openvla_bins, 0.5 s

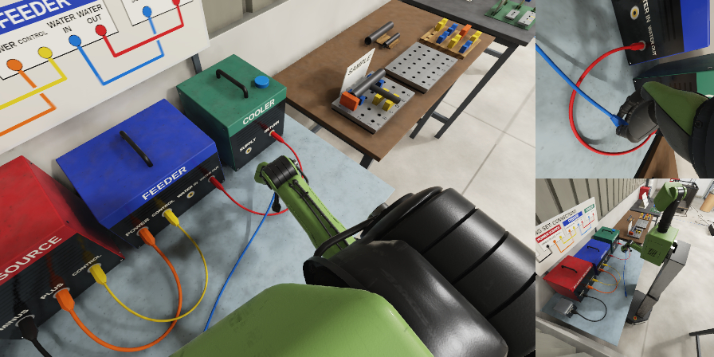R 32 11 821, 48 17 86, -83 -24 51, 12, tips 16 32 124, 25 59 126, 7 59 124, -10 42 56. Base. Head -33 58. Camera 800, 0 -53 -85

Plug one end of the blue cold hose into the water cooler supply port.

124 121 135 111 134 58 0 128 128 128 128 128 128 128 128 128 128 128 128 128 128 128 128 128
